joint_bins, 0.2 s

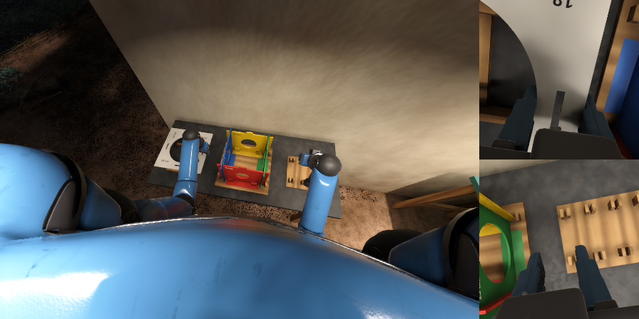R joints 5 -9 132 1 -90 -2, 465 -247 1073, 54 -3 -84, -5 -100 0, 36. L joints 9 8 87 2 -86 -12, 524 280 904, 18 -1 -98, -5 -100 0, 46. Torso joints 819. Base. Camera 93 9 1725, 45 6 -89, 13 -99 0

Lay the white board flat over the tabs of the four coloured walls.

127 128 128 128 128 128 98 114 128 151 125 106 142 99 128 128 128 128
